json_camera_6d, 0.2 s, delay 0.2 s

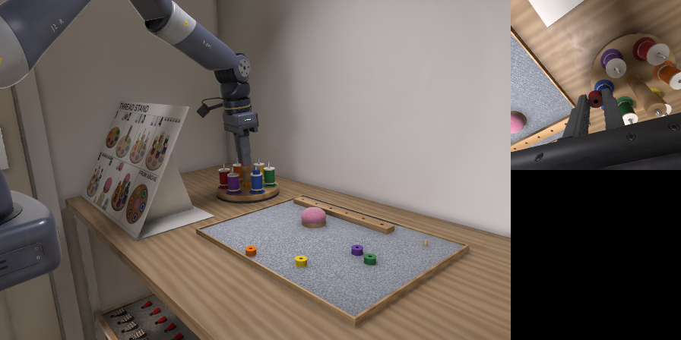R -28 -27 990, 12 95 27, -41 -20 89, 20. Base. Camera 333, -5 -97 -25
{"arm": {"position": [-0.028, -0.027, 0.990], "rotation": [-0.905, 0.219, -0.365, -0.408, -0.201, 0.890], "gripper": 0.020}, "base": [0.000, 0.000, 0.000]}

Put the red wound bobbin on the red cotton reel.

{"arm": {"position": [-0.072, -0.045, 1.044], "rotation": [-0.896, 0.220, -0.386, -0.429, -0.203, 0.880], "gripper": 0.017}, "base": [0.000, 0.000, 0.000]}
